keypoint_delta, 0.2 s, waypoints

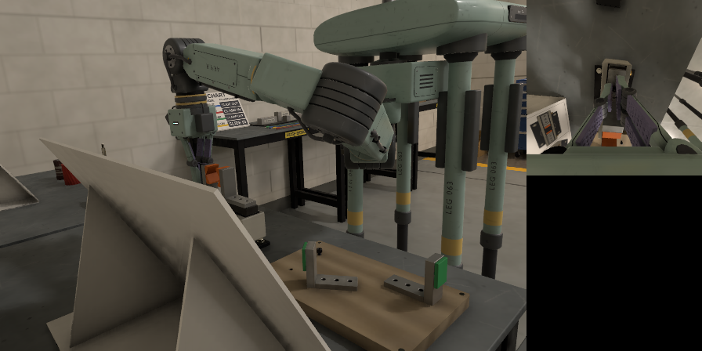R -147 187 768, 0 100 0, 68 0 73, 4. Base. Camera 315, -2 24 97, 100 7 0

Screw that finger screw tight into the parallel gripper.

R499500500503500503498500495 B500500500
